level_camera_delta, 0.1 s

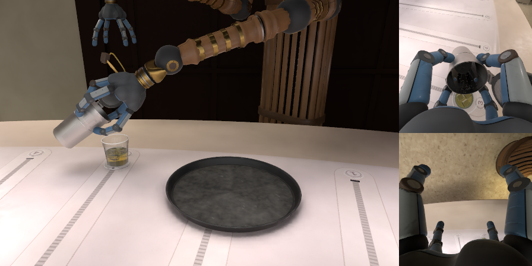R -434 121 1636, 0 100 0, 66 0 -75, 195, tips 0 -110 179, 109 0 179, 0 109 179, -109 0 179. L -319 275 859, -82 56 -10, -51 -65 56, 76, tips 0 49 179, 49 0 178, 0 -47 178, -47 0 178. Camera 1442, 0 36 93, 100 1 0

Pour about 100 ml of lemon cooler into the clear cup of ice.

R500500500500500500500i500500500m500500500 L500499500500500500485t500471489i457499479m506539481r538508482
